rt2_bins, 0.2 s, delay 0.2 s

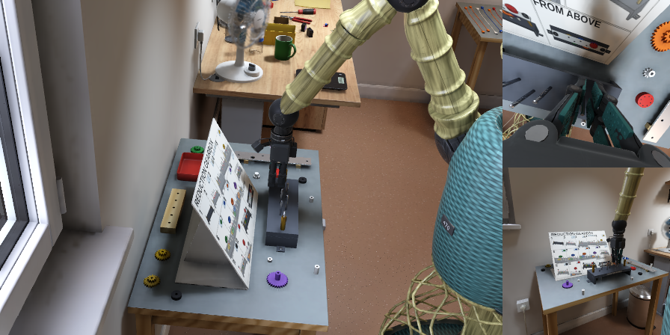R 568 -358 90, 0 0 -100, -27 -96 0, 13. Camera 1021 1069 1123, -21 -81 -55, -98 21 7

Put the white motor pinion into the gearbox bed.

0 128 128 134 128 128 128 214
